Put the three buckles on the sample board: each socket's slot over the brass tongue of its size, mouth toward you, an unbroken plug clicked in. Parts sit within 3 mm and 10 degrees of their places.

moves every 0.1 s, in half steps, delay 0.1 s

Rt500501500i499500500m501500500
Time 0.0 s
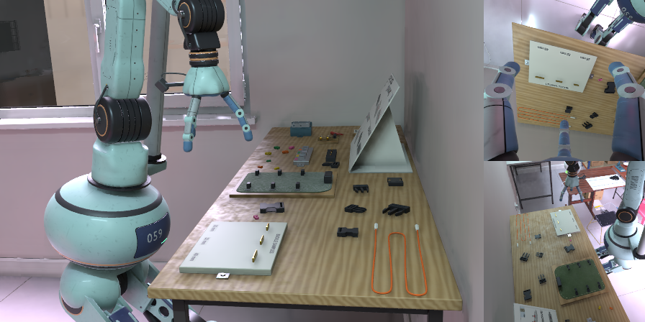C513 R481558556500600500547500588142t500418647i571541647m429541647e435465623

R503500505t500512500i490494500m510494500
R509502513
R516504523t500511499i491495499m509495499
R519506531500502500500t500507499i491495499m509495499
R521508539500504500500t500506500i490495500m510495500
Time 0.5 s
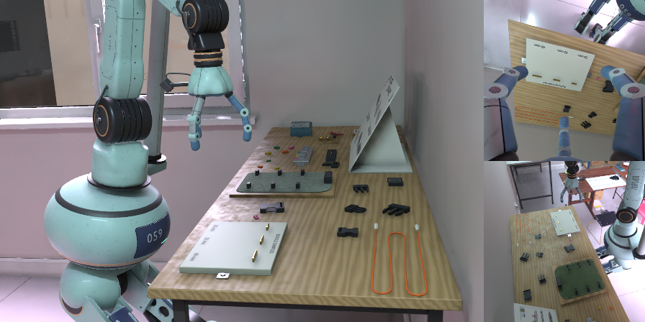C513 R484559560500600500547500588119t500432646i558534647m442534647e434464624

R527512549500508500500t500505500i490494500m510494500
R529512555500510500500t500506500i489494500m511494500
R530514557502512499500t500507500i490494500m510494500
R529514555502516499500t500508500i490494500m510494500
R528516553502520499500t500508500i496497500m504497500
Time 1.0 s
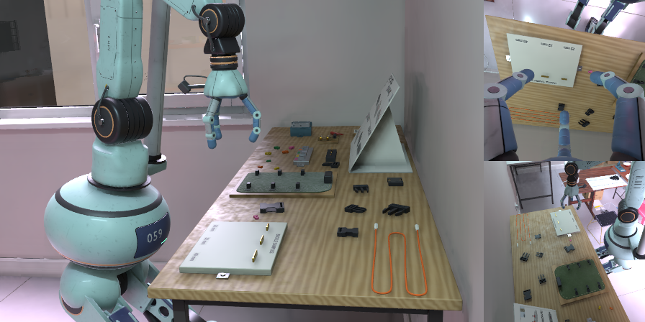C513 R492562575499600499557501582089t500442647i543525647m457525647e431464625

R528516553502522499500t500508500i496497500m504497500
R527518549502522499500t500509500i496498500m504498500
R526520548501524497500t500509500
R527522549502528499500t500504500i492496499m508496499
R525524546500528500500t500514498i479488495m521488495
